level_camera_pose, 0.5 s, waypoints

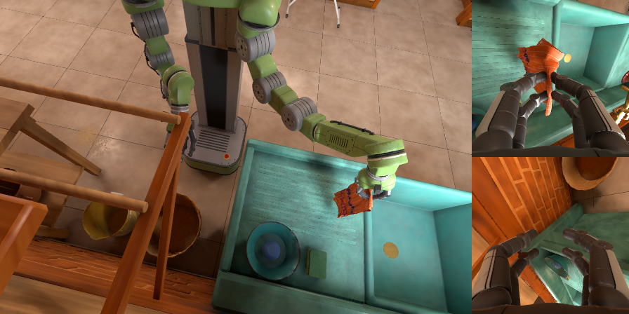R -154 739 331, -2 74 -67, 45 61 66, 39, tips 19 -28 146, 18 28 146, -18 28 147, -18 -28 147. L 492 700 194, 40 91 -13, 89 -42 -19, 0, tips 18 3 147, 18 -12 146, -18 -8 147, -18 7 147. Camera 938, 5 91 40, 100 -6 0
R461685333498574433545561566039t500500500i500500500m500500500r500500500 L623675299540591487589458481000t500500500i500500500m500500500r500500500

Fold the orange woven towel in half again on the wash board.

Rt500501500m500499500 L612682301545588488586453482000t500487493i500518492m500518491r500481491
